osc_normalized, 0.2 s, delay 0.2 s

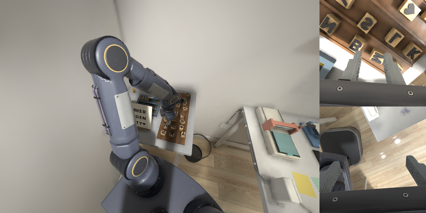R 296 -420 1234, 0 0 -100, 0 -100 0, 110. L 363 228 868, 0 0 -100, -59 -81 0, 36. Base. Head 36 52. Camera 32 44 1483, 50 36 -79, 59 -81 0

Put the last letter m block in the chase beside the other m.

[0.000, 0.000, 0.000, 0.000, 0.000, 0.000, -1.00, -0.048, -0.001, -0.056, 0.000, 0.001, -0.161, 0.34, 0.000, 0.000, 0.000, 0.000, 0.000]
